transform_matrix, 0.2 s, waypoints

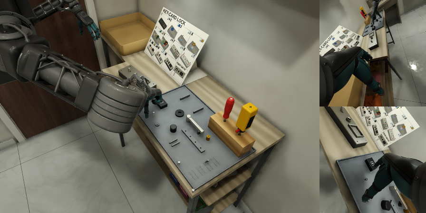R 441 -247 59, 7 -14 -99, 87 50 -1, 71, tips 15 -12 123, 15 104 124, 6 44 75, -10 40 66. L 375 397 153, 0 0 -100, -42 91 0, 96, tips 15 12 123, 21 -106 124, 4 -106 125, -13 -107 122. Base. Camera 93 -871 783, 37 60 -71, 85 -53 -1
right matrix: -0.493 0.868 0.065 0.441 0.857 0.497 -0.137 -0.247 -0.152 -0.012 -0.988 0.059; gripper: 0.071; thumb: 0.015 -0.012 0.123; index: 0.015 0.104 0.124; middle: 0.006 0.044 0.075; ring: -0.010 0.040 0.066
left matrix: -0.906 -0.423 -0.001 0.375 -0.423 0.906 0.002 0.397 0.000 0.002 -1.000 0.153; gripper: 0.096; thumb: 0.015 0.012 0.123; index: 0.021 -0.106 0.124; middle: 0.004 -0.106 0.125; ring: -0.013 -0.107 0.122
base: 0.000 0.000 0.000

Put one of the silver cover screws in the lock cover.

right matrix: -0.492 0.868 0.073 0.442 0.856 0.497 -0.142 -0.248 -0.159 -0.008 -0.987 0.054; gripper: 0.055; thumb: 0.015 -0.001 0.124; index: 0.015 0.092 0.125; middle: 0.007 0.043 0.074
